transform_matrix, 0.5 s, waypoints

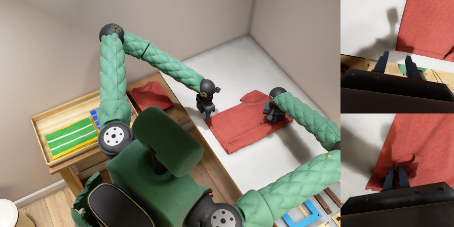R 839 -41 22, 2 -4 -100, -42 91 -5, 11. L 618 236 60, -2 -3 -100, -35 -94 4, 44. Base. Camera -273 -394 1620, 41 41 -82, 67 -74 -4
right matrix: -0.909 -0.416 0.021 0.839 -0.417 0.908 -0.043 -0.041 -0.001 -0.048 -0.999 0.022; gripper: 0.011
left matrix: 0.938 -0.346 -0.019 0.618 -0.347 -0.937 -0.035 0.236 -0.006 0.039 -0.999 0.060; gripper: 0.044
base: 0.000 0.000 0.000

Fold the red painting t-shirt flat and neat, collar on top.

right matrix: -0.909 -0.416 0.020 0.837 -0.416 0.908 -0.044 -0.036 0.000 -0.049 -0.999 0.021; gripper: 0.007
left matrix: 0.938 -0.346 -0.019 0.618 -0.347 -0.937 -0.035 0.236 -0.006 0.039 -0.999 0.061
